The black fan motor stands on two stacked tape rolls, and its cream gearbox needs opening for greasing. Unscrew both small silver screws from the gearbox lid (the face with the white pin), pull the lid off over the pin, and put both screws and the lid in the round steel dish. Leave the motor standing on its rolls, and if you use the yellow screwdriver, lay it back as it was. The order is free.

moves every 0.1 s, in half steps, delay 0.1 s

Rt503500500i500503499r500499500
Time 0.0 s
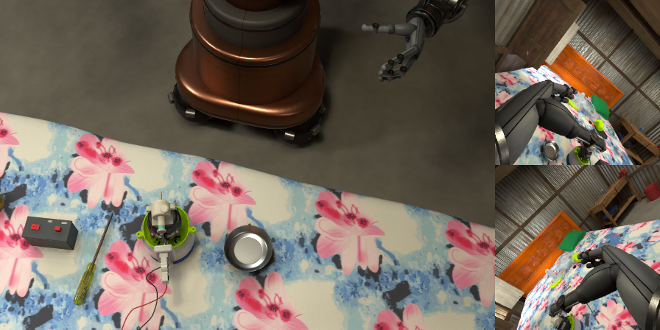C563 R412709464542497409410515458080t513490603i518589604m503589605r489590602e389640528 L561708415403494476476504597081t513510603i518411604m503411605r489410602e604643473

Rt520512500r500491501
Rt521521500r500481503
Rt517527500r498481502
Rt511521498r498481500
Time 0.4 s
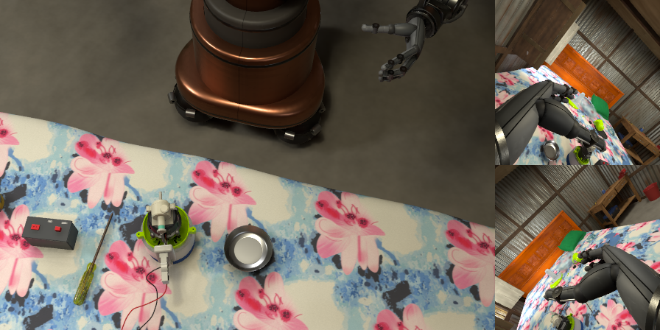C563 R412709464542497409410515458074t531503604i518592603m503589605r489577604e389640528 L561708415403494476476504597081t513510603i518411604m503411605r489410602e604643473

Rt508513498r499482498
Rt507506498r501482497
Rt506502498r502483495
Rt507501498r502484494
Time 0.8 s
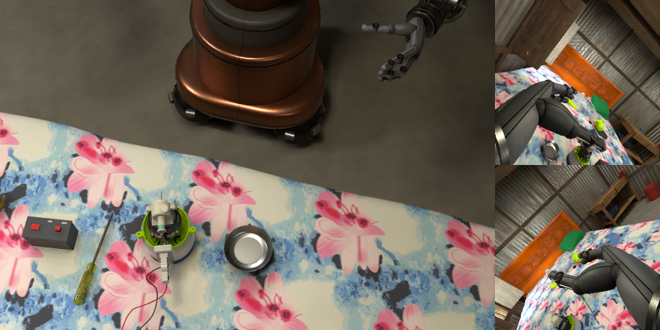C563 R412709464542497409410515458058t541520602i518592603m503589605r488555602e389640528 L561708415403494476476504597081t513510603i518411604m503411605r489410602e604643473

Rt508501497r502485492
Rt509501496r502486491
Rt510501495r502487490
Rt510501495r502488489
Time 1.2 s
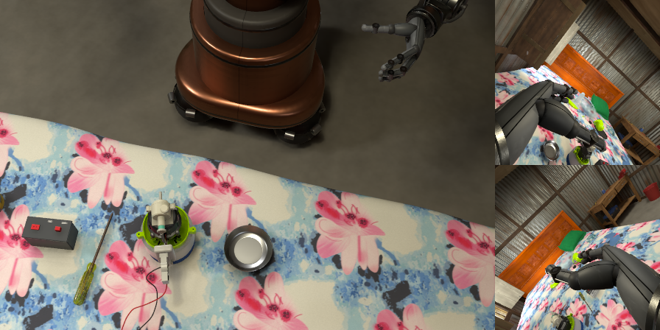C563 R412709464542497409410515458056t551521598i518592603m503589605r491536592e389640528 L561708415403494476476504597081t513510603i518411604m503411605r489410602e604643473

Rt510501494r502489488 Lt503500500i500497499r500501500
Rt510502494r501490487 Lt520488500r500510501
Rt510502493r501492488 Lt521479500r500519503
Rt509503493r500496490 Lt517473500r498519502
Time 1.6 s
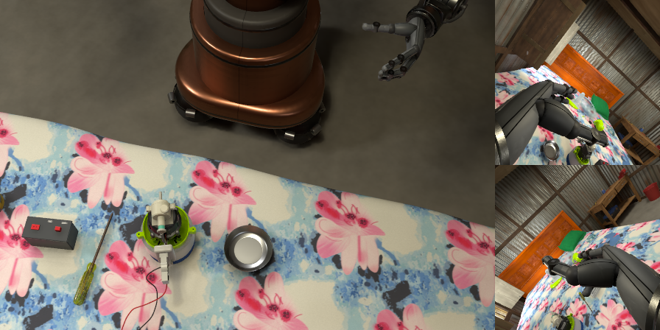C563 R412709464542497409410515458055t563523591i518592603m503589605r493522578e389640528 L561708415403494476476504597081t523505604i518409603m503411605r489415603e604643473

Rt509503493r500499492 Lt511479498r498519500
Rt508503493r500500494 Lt508487498r499518498
Rt508503493r500501494 Lt507494498r501518497
Rt507503492r500501495 Lt506498498r502517495
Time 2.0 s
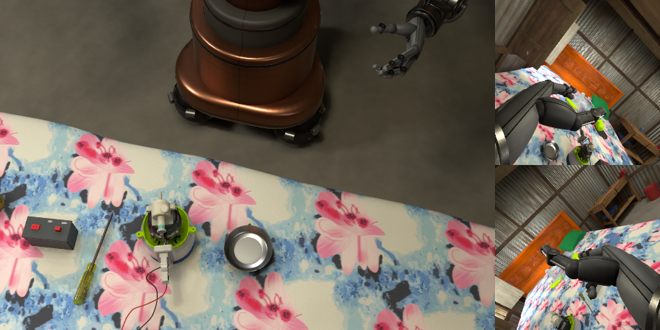C563 R412709464542497409410515458051t574527583i518592603m503589605r493520567e389640528 L561708415403494476476504597059t539481603i518408603m503411605r488440603e604643473

Rt507504492r500502495 Lt507499498r502516494
Rt507504491r500502495 Lt508499497r502515492
Rt506504491r500502495 Lt509499496r502514491
Rt506504491r500502496 Lt510499495r502513490
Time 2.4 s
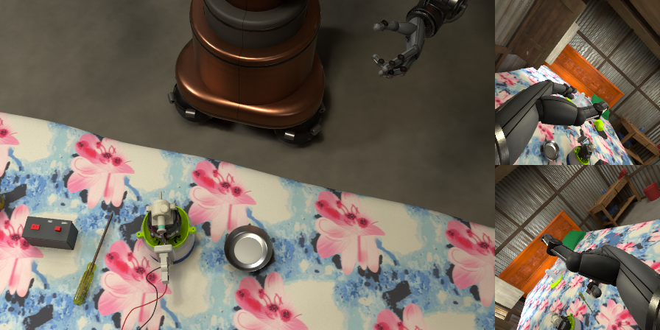C563 R412709464542497409410515458047t583531572i518592603m503589605r493522561e389640528 L561708415403494476476504597057t548479600i518408603m503411605r490460595e604643473

Rt505505491r499503496 Lt510499495r502512489
Rt505505490r499503496 Lt510498494r502511488
R500502500t503504491r499503496 L500502500t510498494r501510487
R500508500r500503496e500508500 L500508500t510498493r501508488e500508500
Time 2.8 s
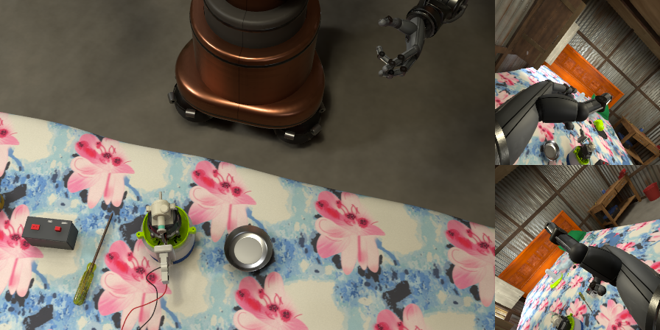C563 R412709464542497409410515458041t589537561i518592603m503589605r492526555e389640528 L561708415403494476476504597055t560477593i518408603m503411605r493475582e604643473

R500516500r500503496e500518500 L500516500t509498493r500504490e500518500
R500526500r500504497e500526500 L500526500t509497493r500501492e500526500
R500534500r500504497e500534500 L500534500t508497493r500500494e500534500
R500542502e500542500 L500542502t508497493r500499494e500542500
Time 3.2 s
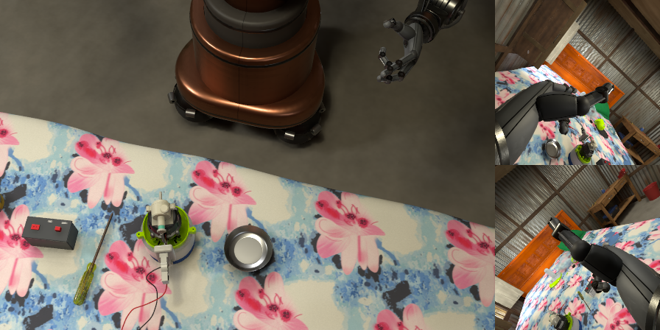C563 R412714464542497409410515458039t590538557i518592603m503589605r492530551e389644528 L561713415403494476476504597052t572474585i518408603m503411605r493480569e604647473

R500546502e500548500 L500546500t507497492r500499495e500548500
R500550500e500552500 L500550500t507496492r500498495e500552500
R500548500e500548500 L500548500t506496491r500498495e500548500
R500546500e500546500 L500546500t506496491r500498495e500546500
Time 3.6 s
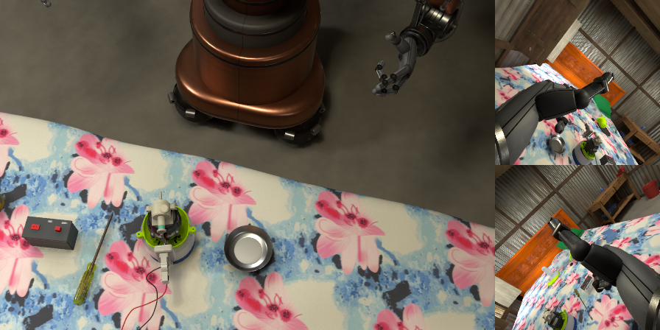C563 R412724464542497409410515458039t590538556i518592603m503589605r492532549e389655528 L561724415403494476476504597048t581470575i518408603m503411605r493479562e604658473

R500542500e500544500 L500542500t506496491r500497496e500542500
R500544500e500544500 L500544502t505496491r499497496e500544500
R500544500e500544500 L500544502t505495490r499497496e500544500
R500544500e500544500 L500544500t504496491r499497496e500544500
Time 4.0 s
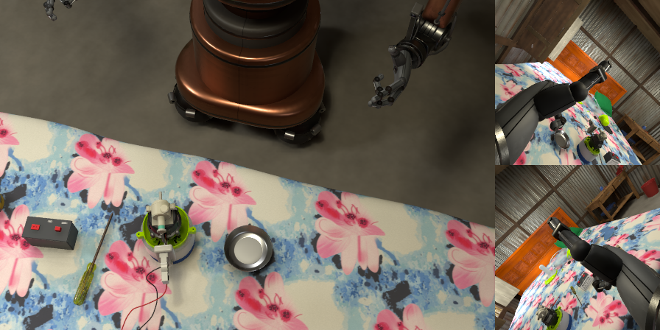C563 R412734464542497409410515458039t590538556i518592603m503589605r492532549e389665528 L561734415403494476476504597043t588465564i518408603m503411605r493475556e604668473

R500544500e500544500 L500544500t502497494r500497496e500544500
R500544502e500544500 L500544500r500497496e500544500
R500544502e500544500 L500544500r500496497e500544500
R500542500e500544500 L500542500r500497497e500544500
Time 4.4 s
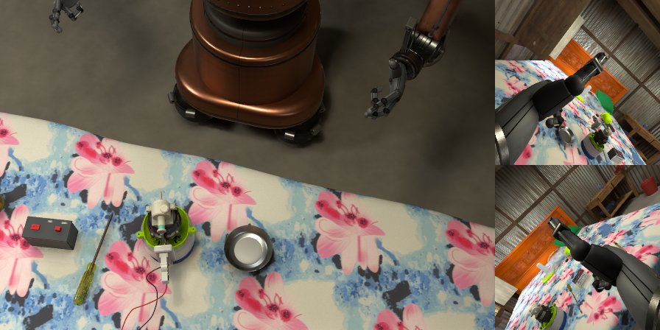C563 R412744464542497409410515458039t590538556i518592603m503589605r492532549e389675528 L561744415403494476476504597039t590461557i518408603m503411605r492471551e604678473

R500540500e500540500 L500538500e500540500
R500536500e500538500 L500536500e500536500
R500538500e500538500 L500538500e500540500
R500538500e500538500 L500538502e500538500
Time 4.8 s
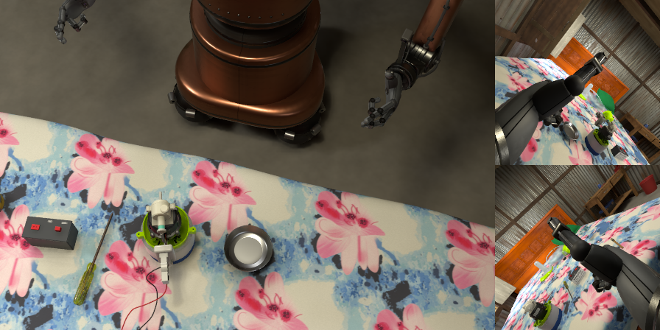C563 R412753464542497409410515458039t590538556i518592603m503589605r492532549e389684528 L561753415403494476476504597039t590461557i518408603m503411605r492469549e604687473

R500538500e500538500 L500538502e500538500
R500534500e500536500 L500536500e500536500
R500536500e500538500 L500536500e500538500
R500536500e500538500 L500536500e500536500
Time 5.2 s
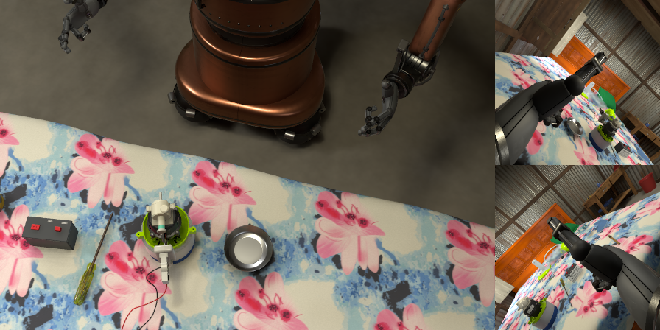C563 R412762464542497409410515458039t590538556i518592603m503589605r492532549e389692528 L561761415403494476476504597039t590461557i518408603m503411605r492469549e604695473

R500540502e500540500 L500540500e500540500
R500540502e500540500 L500540500e500540500
R502538500e500540500 L500538500e500538500
R500536500e500536500 L500534500e502534498
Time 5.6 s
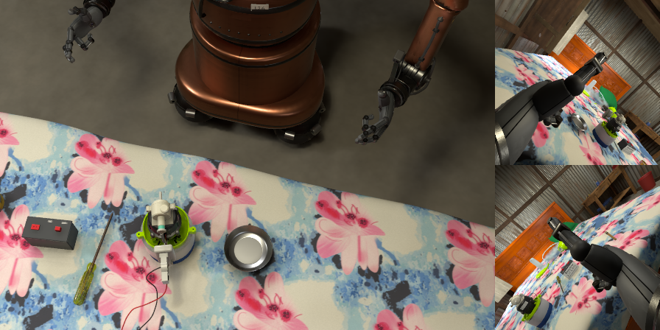C563 R412771464542497409411515458039t590538556i518592603m503589605r492532549e389701528 L561770415403494476476504597039t590461557i518408603m503411605r492469549e604704473

R500530500e500532500 L500530500e502530500
R500522500e500524500 L500524500e502524502
R500512500e500514500 L500514500e500514500
R500506500
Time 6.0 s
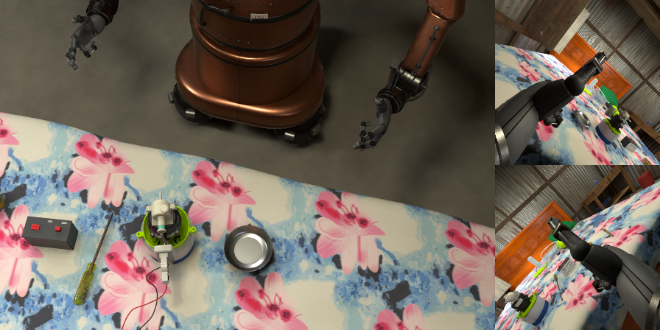C563 R412776464542497409410515458039t590538556i518592603m503589605r492532549e389708528 L561776415403494476476504597039t590461557i518408603m503411605r492469549e604711473

hold
hold
hold
R504496476520498516500 L476496484500492474500
R510492451541494534500 L455490468499486448500
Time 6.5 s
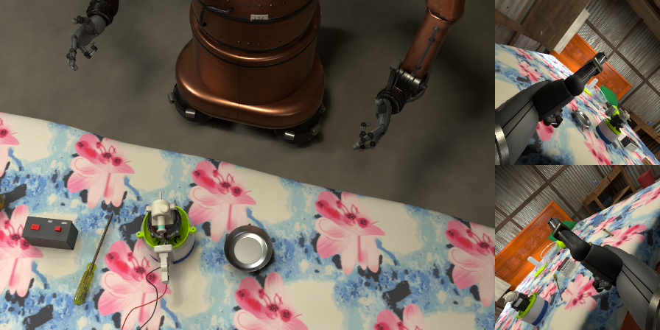C563 R412777464542497409410515458039t590538556i518592603m503589605r492532549e389709528 L561776415403494476476504597039t590461557i518408603m503411605r492469549e604712473

R511490441548492540500 L444490463499486440500
R511494441548492540500 L444494463498486438500
R513496439546492542500 L442498461500490438500
R514498436544490544500 L440502461500494438500
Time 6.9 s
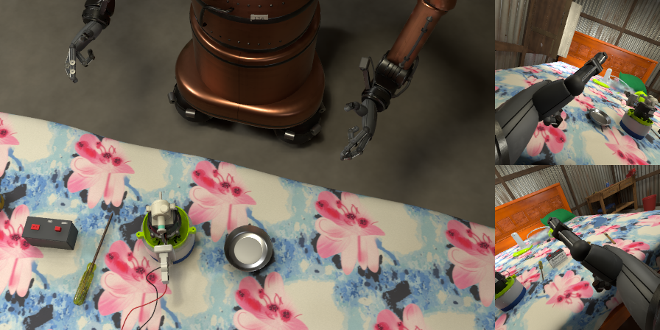C563 R414777452542538417410503456039t590538556i518592603m503589605r492532549e396691516 L550776407412533465469516594039t590461557i518408603m503411605r492469549e597696468

R516502432544490544500 L440508459498496436500
R516506430542490544500 L438514457498498436500
R516514428540488547500 L436524456500500438500
R519522424540486547500 L434534454500502436500
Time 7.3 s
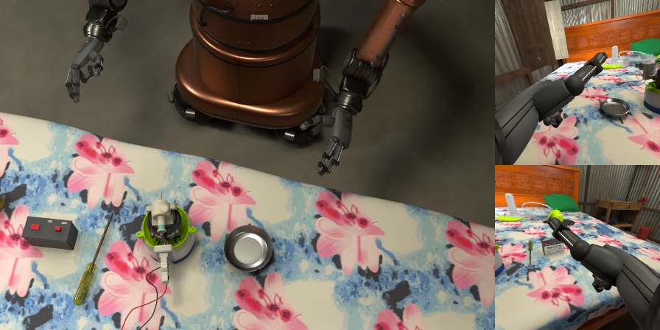C563 R417779438528574439416489448040t590538556i518592603m503589605r492532549e411678502 L537779398439570463477529593039t590461557i518408603m503411605r492469549e579686461

R521530418538484547500 L431544452500506436500
R520538414534480547500 L427554450500508438500
R520550412528478546500 L425566448501512442500
R522562408524476544500 L425574446501516444500
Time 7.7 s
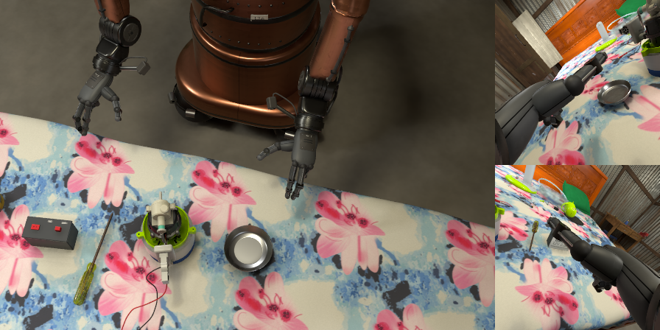C563 R420786421504594465430477432040t590538556i518592603m503589605r492532549e433679485 L523790387476591466497535594039t590461557i518408603m503411605r492469549e551688454

R522574408522472540500 L427582446501518448500
R520578410517468537500 L431578452500518454500
R517576418511466529500 L453548472499512472500
R514572428508468523500 L481516492
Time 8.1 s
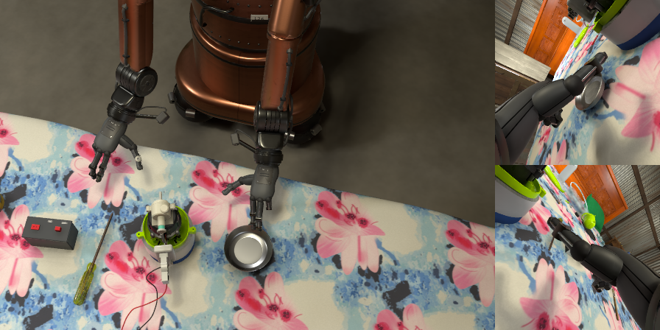C563 R425801401481596479455472415040t590538556i518592603m503589605r492532549e453701474 L509807376508595468522529593039t590461557i518408603m503411605r492469549e523708456

R508554451505476516500
R506528477
hold
hold
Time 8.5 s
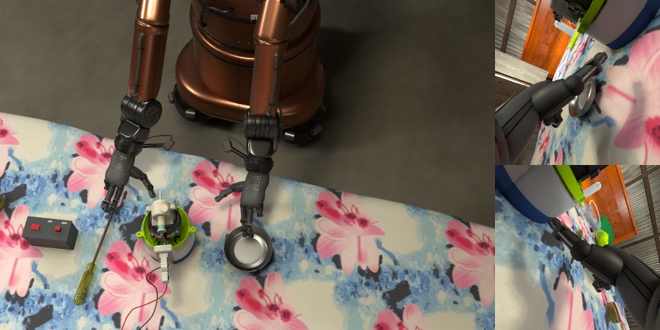C563 R428812389474594479474472408040t590538556i518592603m503589605r492532549e458721475 L506809374512594468525528593039t590461557i518408603m503411605r492469549e520712458

hold
hold
hold
R496500502
hold
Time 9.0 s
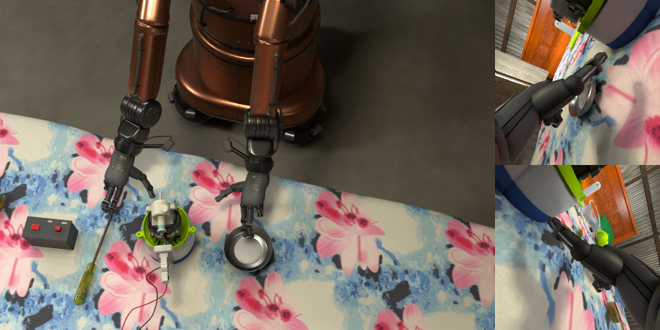C563 R427813389473594479473471408040t590538556i518592603m503589605r492532549e458721475 L506809374511594468525528593039t590461557i518408603m503411605r492469549e520712458

hold
hold
R499514494 L494498505512500497500
R497530488500500502500 L491500507524500494500
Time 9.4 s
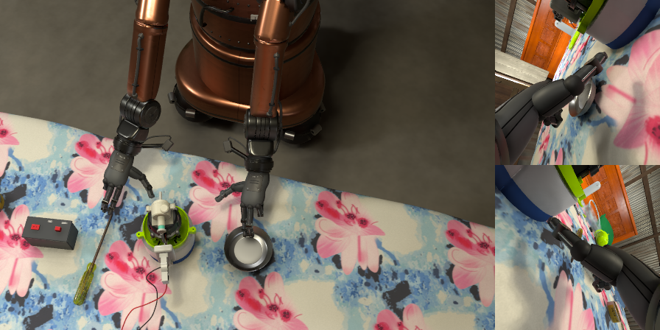C563 R427813390473594479473471408040t590538556i518592603m503589605r492532549e457721475 L506809374511594468525528593039t590461557i518408603m503411605r492469549e520712458

R497532490 L489504507524500494500
R501524492 L491512507518500494500
R500518496 L494520505510500497500
R500520500 L496524502
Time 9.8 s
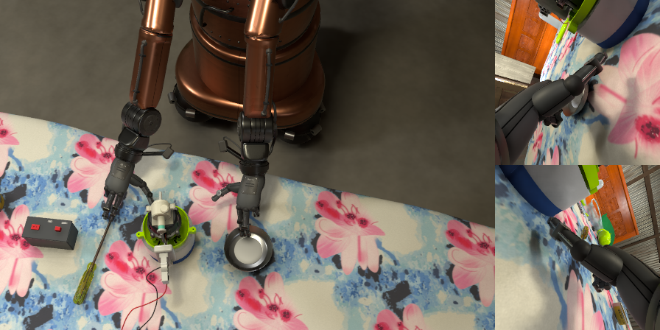C563 R426819387473594479474471408040t590538556i518592603m503589605r492532549e458733478 L504811376516597483526512596039t590461557i518408603m503410605r492469549e515713460

R500514502i500497501 L500518500502500500500
Ri500496501m501498501
R500508504502498498500i500495502m503496502
Rm504495502
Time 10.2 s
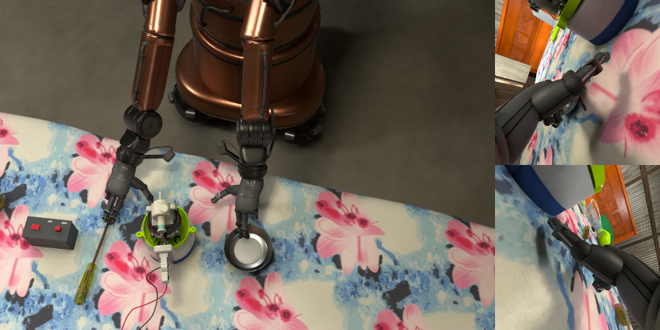C563 R426820386472593477474470408041t590538556i518592603m502591605r492532549e458737479 L504814377516598485526510596039t590461557i518408603m503410605r492469549e514718461

Ri500493503m505494502
R501510510i501493502m506493502 L498500502
R504510524506500499500i501495502m507493502e515476487 L493500513
R507510537i500497501m506493501e520456482 L488500527
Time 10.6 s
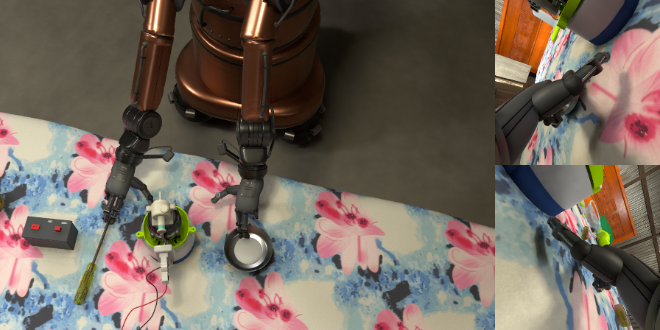C563 R426820386472593476474469409039t590538556i518590604m503590606r492532549e458737479 L504814377516598485526510596039t590461557i518408603m503410605r492469549e514717461

R512510545i498496501m503490500 L484500544
R514512547i495496501m500490500 L475500560500502500500
R514512549i493498500m497490500 L470500569
R515512551i492501499m496490500 L472500571500504500500
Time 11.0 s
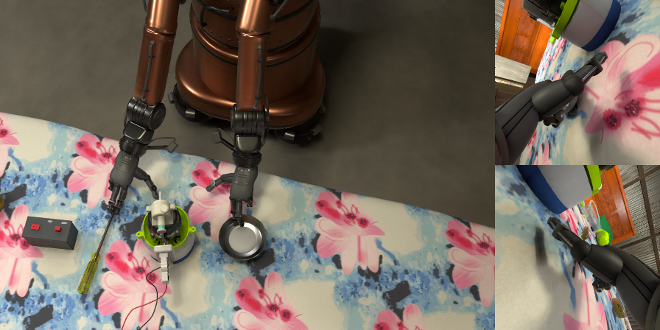C563 R428820393472593476474469408039t590538556i519590604m506590605r492532549e461727476 L500814386516598485527511596039t590461557i518408603m503410605r492469549e512710461

R512512549i493502498m497490500 L472500573
R514510549i496505497m499491501 L470500573
R514510549i501506497m503492503 L470500573500502498500
R514510547i506508497m508492504 L470500571500504498500
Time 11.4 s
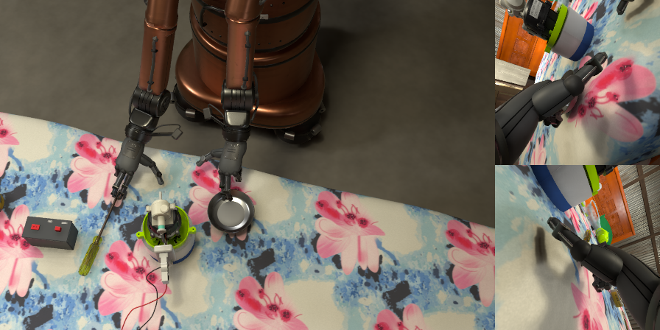C563 R431820403472593477475469408039t590538556i513591603m499589604r492532549e462719474 L493814402515598484529511595039t590461557i518408603m503410605r492469549e506703465

R514508545i511507497m509491504 L472498569502504500500
R516506543504500496500i512505497m509488504 L475492562
R513494531i508499500m507483503 L485468537
R508480517i498496502m504482502 L498440502
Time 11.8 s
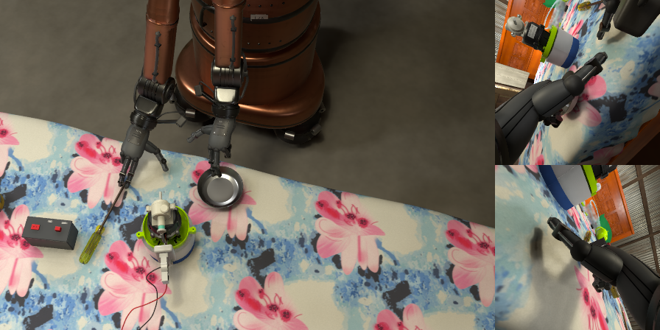C563 R433820412472593477474469408045t590538556i523597601m506594606r492532549e462715474 L487813417515598484531510595039t590461557i518408603m503410605r492469549e499698470

R505482508i493496502m498487501 L505448490
R502490502i493498501m492499498 L503478494
Rm493508497
R502498500i498499500m496510498
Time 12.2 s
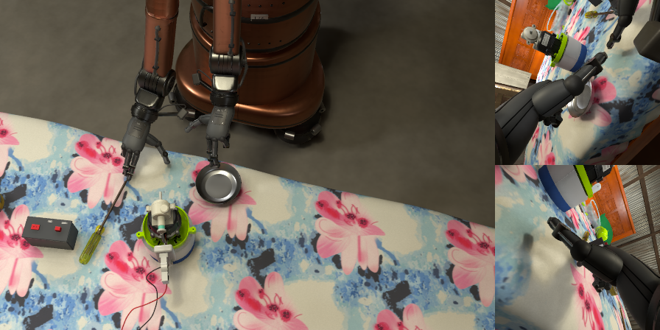C563 R433817414473594478474471408034t590538556i520592603m507578608r492532549e462710473 L487804417515598485531510595039t590461557i518408603m503410605r492469549e500690471

Rm499508499
Rm500505500
hold
R502498498
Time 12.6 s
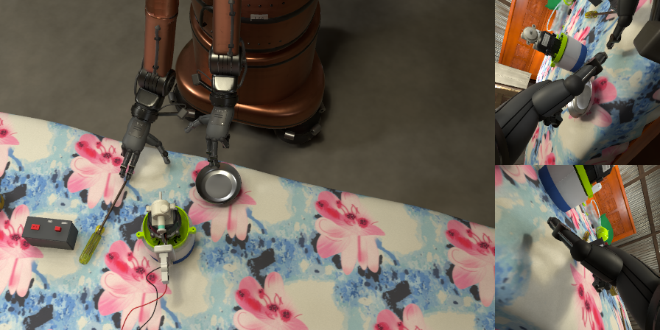C563 R434817414473594478474471408039t590538556i518591603m503589606r492532549e463710473 L487804417515598485531510595039t590461557i518408603m503410605r492469549e500690471

hold
hold
L510472481496490522500t499503504i500507502m500504500r500501505
L521446460492480543500t490520523i500503501m500499500r499495535
